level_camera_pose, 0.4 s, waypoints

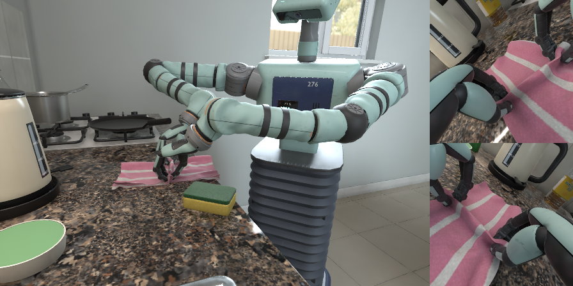R -118 252 677, -1 96 -28, -92 -12 -37, 2, tips 14 36 101, 18 49 104, 4 51 104. L -102 253 575, -14 97 17, 99 12 11, 2, tips 14 -36 102, 18 -49 104, 4 -51 104. Camera 266, 1 28 96, 100 -2 0
R470563419499596472408488463002t500500500i500500500m500500500 L474563394486597517599512511002t500500500i500500500m500500500

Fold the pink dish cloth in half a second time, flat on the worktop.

R470561419497596472408487464000t500507498i499493498m500496499 L474561394485597517599514510000t500493498i500507498m500504499
